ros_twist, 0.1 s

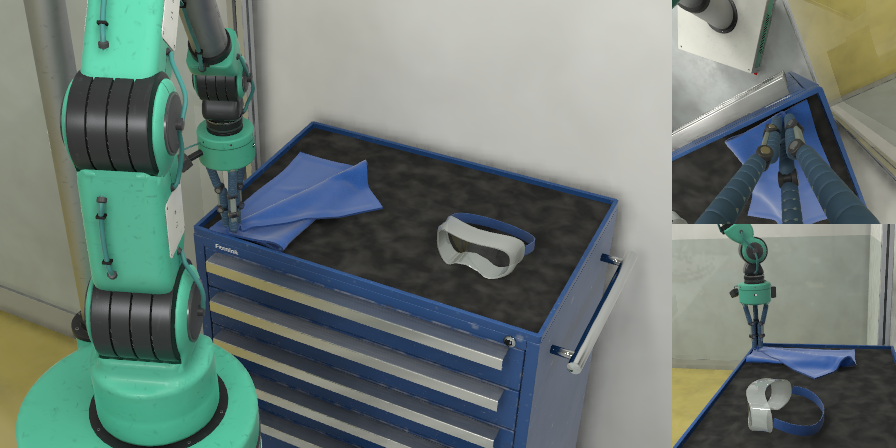R 236 471 990, 0 0 -100, -87 49 0, 7. Camera -38 -1116 2082, 24 79 -57, 96 -29 -1

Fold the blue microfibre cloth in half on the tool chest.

twist: {linear: {x: 0.000, y: 0.000, z: 0.000}, angular: {x: 0.00, y: 0.00, z: 0.00}}
gripper: {position: 0.028}
